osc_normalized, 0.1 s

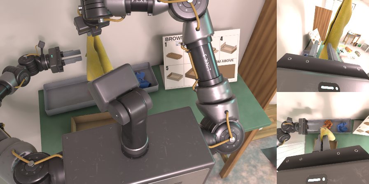R 556 46 560, 52 12 -85, 23 -97 0, 3. L 632 116 387, 1 -100 0, -100 -1 0, 30. Base. Camera -244 54 1203, 59 -14 -79, -25 -97 -2

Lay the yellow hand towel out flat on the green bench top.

[0.000, 0.000, 0.000, 0.000, 0.000, 0.000, 0.99, 0.009, -0.005, 0.000, 0.001, -0.080, 0.000, 0.49, 0.000, 0.000, 0.000]
